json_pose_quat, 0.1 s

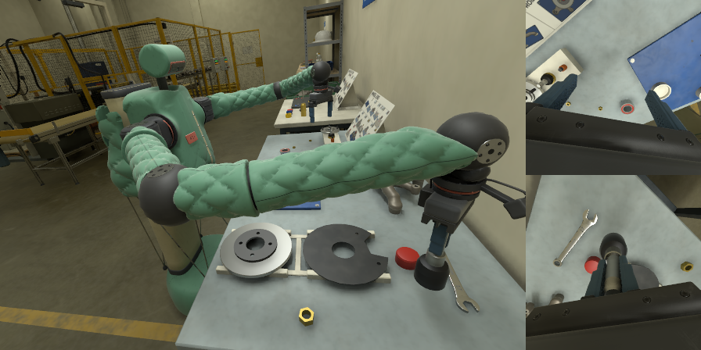R 946 -573 168, 0 0 -100, -62 -78 0, 20. L 726 223 221, 0 0 -100, -69 -73 0, 110. Base. Camera 729 -974 535, -24 86 -45, 97 21 -12
{"right": {"position": [0.946, -0.573, 0.168], "rotation": [0.001, 0.944, -0.329, 0.001], "gripper": 0.020}, "left": {"position": [0.726, 0.223, 0.221], "rotation": [0.001, -0.929, 0.369, 0.002], "gripper": 0.110}, "base": [0.000, 0.000, 0.000]}

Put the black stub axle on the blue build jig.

{"right": {"position": [0.920, -0.534, 0.171], "rotation": [-0.001, 0.945, -0.328, 0.000], "gripper": 0.000}}
